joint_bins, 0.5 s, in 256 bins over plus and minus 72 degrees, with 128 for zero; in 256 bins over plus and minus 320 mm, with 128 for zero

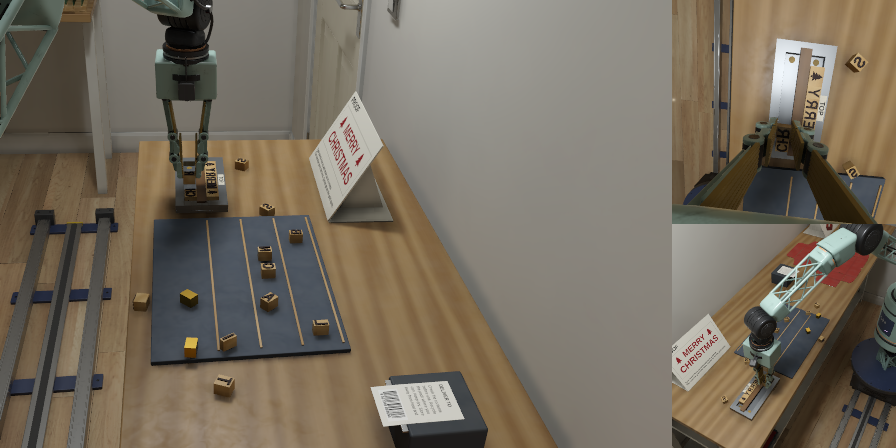R joints -16 52 66 0 61 -23, 965 273 75, 0 0 -100, 63 -78 0, 24. Torso joints 6. Base. Camera -185 -690 820, 77 40 -51, 50 -86 7

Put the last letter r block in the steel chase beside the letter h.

128 129 128 128 127 127 21 128 128 128 128
